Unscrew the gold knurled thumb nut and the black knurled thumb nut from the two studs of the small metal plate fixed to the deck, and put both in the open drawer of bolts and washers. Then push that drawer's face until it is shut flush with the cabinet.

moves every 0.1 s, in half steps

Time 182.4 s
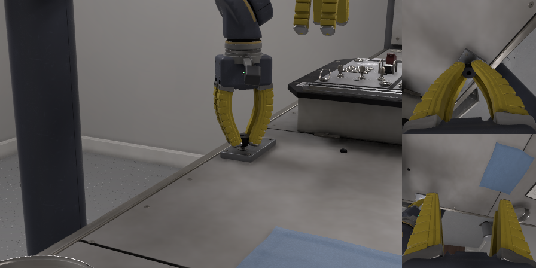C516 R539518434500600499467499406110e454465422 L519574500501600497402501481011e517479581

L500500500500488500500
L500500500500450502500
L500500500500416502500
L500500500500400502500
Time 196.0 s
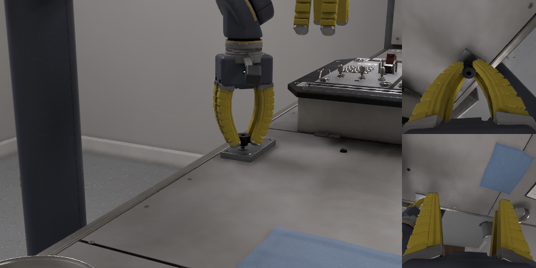C516 R539518434500600500467499406110e454465422 L519574500501600498402500480018e517477579

hold
hold
L500500500500500500482
hold
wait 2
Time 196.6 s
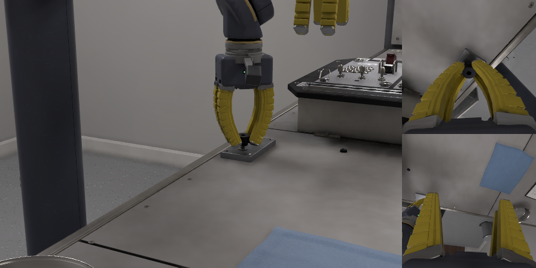C516 R539518434500600499467499406110e454465422 L519574500501600498402500480013e517477579

hold
hold
hold
hold
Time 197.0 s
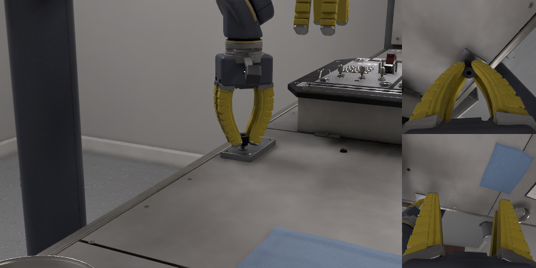C516 R539518434500600499467499406110e454465422 L519574500501600498402500480011e517477579

hold
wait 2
L500500500500488500500
L500500500500450500500
L500500500500416502500
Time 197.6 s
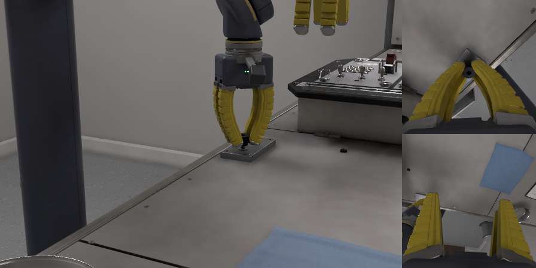C516 R539518434500600499467499406110e454465422 L519574500501600498406500466011e517477579

L500500500500400502500
L500500500500398502500
L500500500498396502500
L500500500498396502500
